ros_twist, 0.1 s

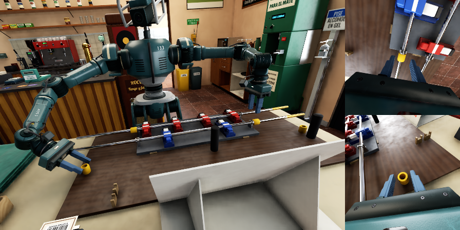R 551 -313 45, 22 79 -57, 97 -26 0, 41. L 455 431 125, 1 1 -100, -100 0 -1, 41. Base. Camera 1057 -37 438, -90 13 -43, 17 98 -7

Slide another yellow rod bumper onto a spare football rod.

right_twist: {linear: {x: 0.000, y: 0.002, z: -0.034}, angular: {x: 0.00, y: 0.00, z: 0.00}}
right_gripper: {position: 0.041}
left_twist: {linear: {x: 0.000, y: 0.000, z: 0.000}, angular: {x: 0.00, y: 0.00, z: 0.00}}
left_gripper: {position: 0.041}
cmd_vel: {linear: {x: 0.000, y: 0.000}, angular: {z: 0.00}}
